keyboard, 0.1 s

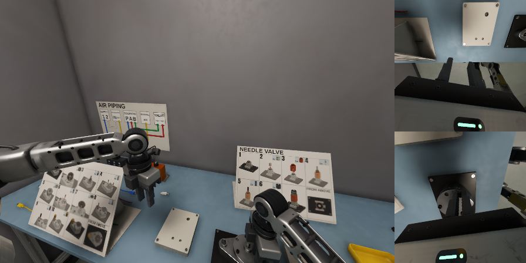R 186 494 257, 0 100 0, -15 0 -99, 9. L -168 351 334, 0 100 0, 87 0 -49, 35. Base. Camera 564, 0 33 94, 100 0 0

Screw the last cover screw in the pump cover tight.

R> e1 z15 L> x1
